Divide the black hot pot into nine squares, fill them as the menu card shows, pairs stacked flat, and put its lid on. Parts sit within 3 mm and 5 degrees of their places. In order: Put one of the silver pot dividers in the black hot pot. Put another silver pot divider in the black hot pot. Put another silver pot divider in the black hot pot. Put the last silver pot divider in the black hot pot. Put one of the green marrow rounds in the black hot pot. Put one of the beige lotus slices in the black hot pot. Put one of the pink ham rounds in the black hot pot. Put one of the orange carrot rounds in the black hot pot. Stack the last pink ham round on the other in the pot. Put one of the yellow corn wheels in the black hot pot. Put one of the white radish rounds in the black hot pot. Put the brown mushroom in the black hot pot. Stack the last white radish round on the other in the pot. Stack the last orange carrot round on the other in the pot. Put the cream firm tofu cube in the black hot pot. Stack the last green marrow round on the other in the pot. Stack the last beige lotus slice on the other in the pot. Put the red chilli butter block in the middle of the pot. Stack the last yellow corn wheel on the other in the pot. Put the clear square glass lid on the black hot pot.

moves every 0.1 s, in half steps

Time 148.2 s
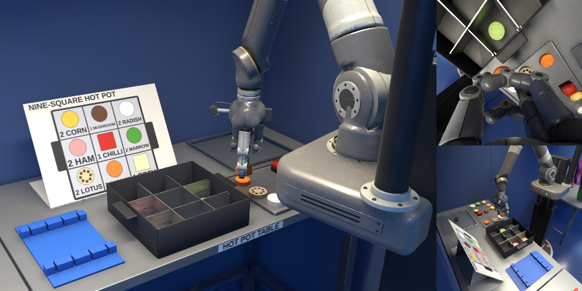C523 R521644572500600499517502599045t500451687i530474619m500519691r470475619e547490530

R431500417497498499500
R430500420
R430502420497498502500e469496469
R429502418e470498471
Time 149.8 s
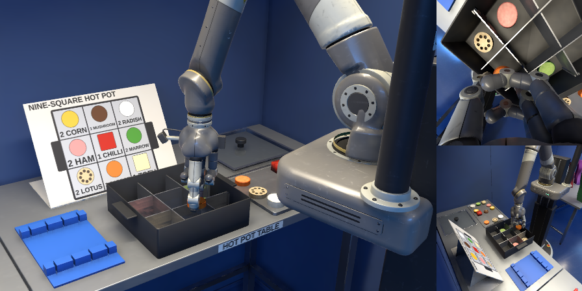C523 R492653539500600495515505599045t500451687i530474619m500519691r470475619e527493518

R497558502
R498560501
R500558500
R502546499
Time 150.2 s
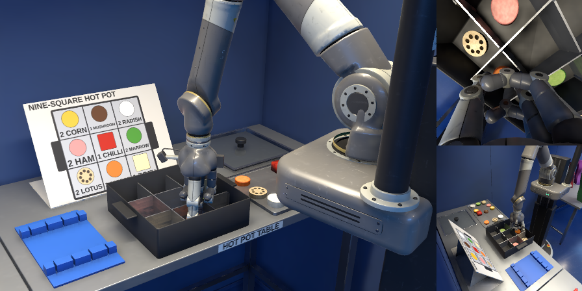C523 R491664540500600495515505599045t500451687i530474619m500519691r470475619e519502524

R502534499
R500522500
R500516500
hold
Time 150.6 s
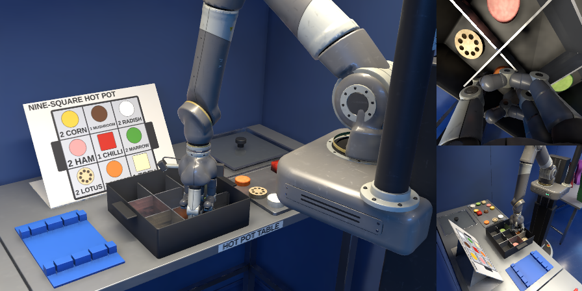C523 R491670540500600495515505599045t500451687i530474619m500519691r470475619e516507526

R500502500
hold
hold
Rt500498500m500501500
Rt500497500
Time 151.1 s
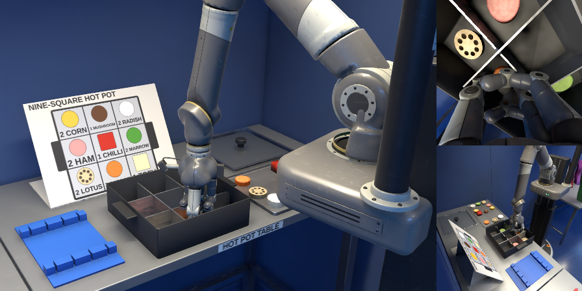C523 R491671540499600496515504599045t500450687i530474619m500518691r470475619e516507527

Rt500497500
Rt500497500m500501500
Rt500497500
Rt500497499
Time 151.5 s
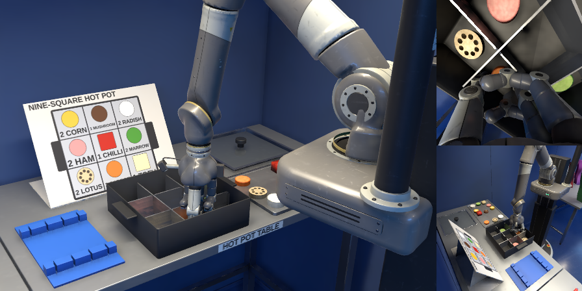C523 R491671540499600496515504599046t500446687i530474619m500515690r470475619e516507527

Rt500497499
Rt500497499
Rt500497499
Rt500497499
Rt500497499
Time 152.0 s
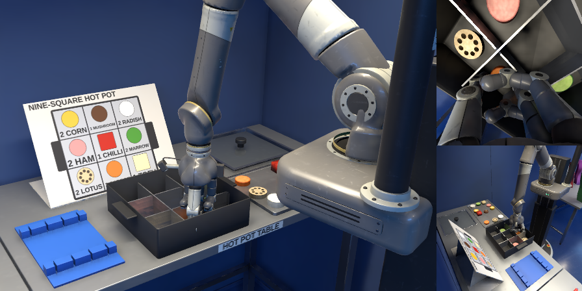C523 R491671540499600496515504599047t500444685i530474619m500514690r470475619e516507527

hold
hold
R501500502502500499500
R501500506504500500500
R501500506t500497499
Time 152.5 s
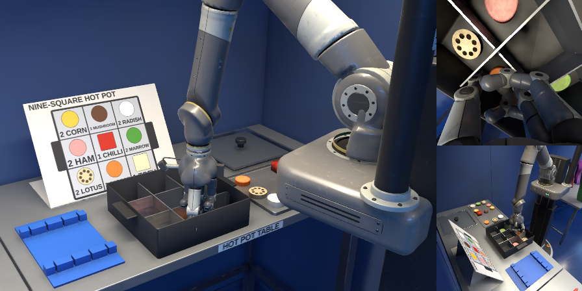C523 R492671540500600497515503599048t500442685i530474619m500514690r470475619e516507526

Rt500497499
Rt500497499
Rt500497499
Rt500497499
Rt500497499
Rt500498500
Rt500499500
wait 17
Rt500498500m500501500
Rt500497499m500501500
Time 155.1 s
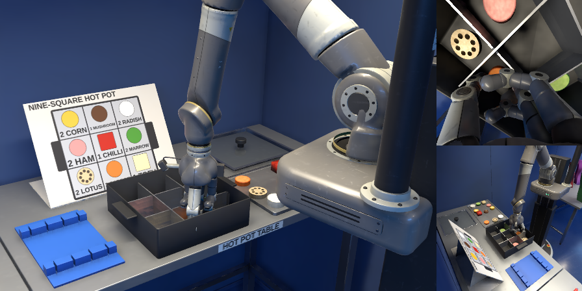C523 R492670541499600498515502599051t500440684i530474619m500513690r470475619e516507525

Rm500501500
Rt500497499
hold
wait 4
R502488499t500498500
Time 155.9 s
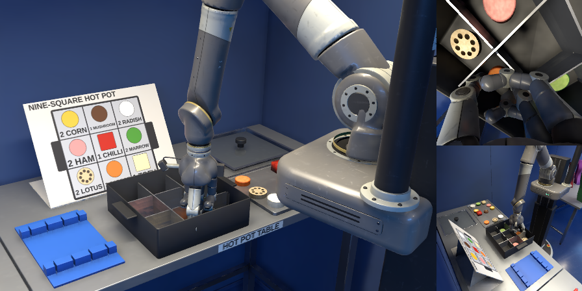C523 R492670541499600498515502599047t500440683i530474619m500509689r470475619e516507525

R502474499
R502454499
R501434497499502498500t500498500
R501414497499506498500
